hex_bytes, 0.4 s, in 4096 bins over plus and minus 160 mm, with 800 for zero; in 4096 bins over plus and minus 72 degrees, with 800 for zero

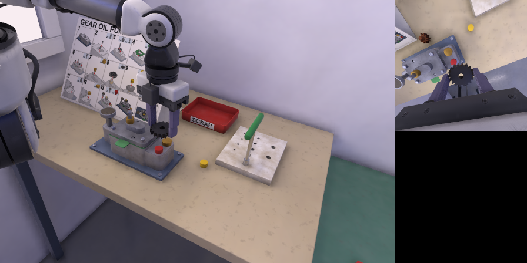R -56 358 517, 0 100 0, 78 0 -62, 55. Base. Camera 517, 4 58 81, 100 -7 0

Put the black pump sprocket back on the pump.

8654B37AD7FD8067FA8E0800800800
